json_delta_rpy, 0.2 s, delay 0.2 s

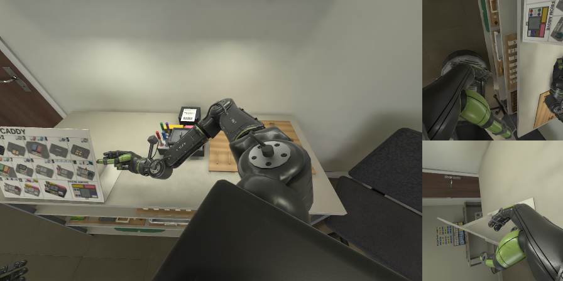R 569 -137 170, 68 69 24, 68 -47 -57, 50, tips 15 14 124, 23 80 125, 7 80 126, -10 40 66, -21 39 60. L 436 146 220, -43 -88 -19, -28 -8 96, 96, tips 15 12 123, 21 -106 124, 4 -106 125, -13 -107 122, -28 -104 102. Base. Head -58 47. Camera 66 -67 620, 36 -58 -73, -85 -53 0

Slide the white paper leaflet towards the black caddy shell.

{"right": {"position": {"x": -2.4, "y": 4.0, "z": -9.3}, "rotation": {"roll": -2.1, "pitch": -0.5, "yaw": 1.2}, "grip": 0.53}}
